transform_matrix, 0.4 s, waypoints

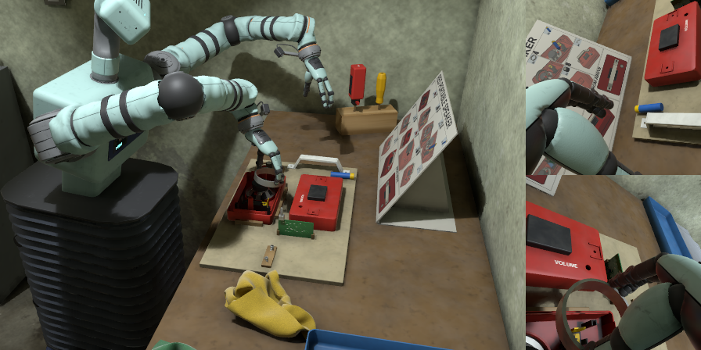R 499 23 115, 0 0 -100, 81 -59 1, 69, tips 13 -1 105, 20 82 107, 5 80 106. L 550 321 202, 0 0 -100, -77 64 0, 81, tips 13 10 103, 18 -89 104, 3 -89 105. Base. Camera 834 -1054 769, -27 82 -50, 95 30 -1
right matrix: 0.591 0.807 0.004 0.499 0.807 -0.591 -0.005 0.023 -0.001 0.006 -1.000 0.115; gripper: 0.069; thumb: 0.013 -0.001 0.105; index: 0.020 0.082 0.107; middle: 0.005 0.080 0.106
left matrix: -0.643 -0.765 -0.002 0.550 -0.765 0.643 -0.001 0.321 0.002 0.001 -1.000 0.202; gripper: 0.081; thumb: 0.013 0.010 0.103; index: 0.018 -0.089 0.104; middle: 0.003 -0.089 0.105
base: 0.000 0.000 0.000

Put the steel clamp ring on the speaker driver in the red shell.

right matrix: 0.589 0.808 -0.001 0.463 0.808 -0.589 0.000 0.069 -0.001 0.000 -1.000 0.085; gripper: 0.054; thumb: 0.013 0.013 0.106; index: 0.019 0.079 0.108; middle: 0.005 0.071 0.105
left matrix: -0.642 -0.767 -0.011 0.550 -0.767 0.642 -0.004 0.320 0.010 0.006 -1.000 0.202
base: 0.000 0.001 0.000
